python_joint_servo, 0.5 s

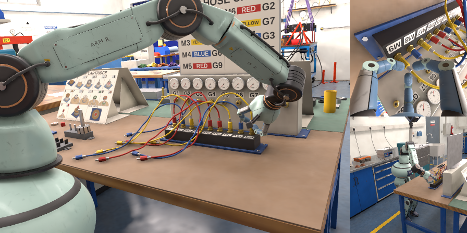R joints 41 61 63 63 69 -126, 594 -279 891, 51 59 -63, 39 49 78, 20, tips 0 -18 132, 16 8 132, -16 9 132. Torso joints 280. Base. Camera -315 -592 1179, 80 55 -25, 55 -83 -9
arm.servo_j([0.711, 1.064, 1.098, 1.100, 1.203, -2.198])
arm.gripper.move(0.020)
arm.move_thumb(0.000, -0.018, 0.132)
arm.move_index(0.016, 0.008, 0.132)
arm.move_middle(-0.016, 0.009, 0.132)
torso.move(0.280)
base.move(0.000, 0.000, 0.000)

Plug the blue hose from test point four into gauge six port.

arm.servo_j([0.754, 0.849, 1.343, 1.031, 1.220, -2.126])
arm.move_index(0.016, 0.009, 0.133)
arm.move_middle(-0.017, 0.008, 0.132)
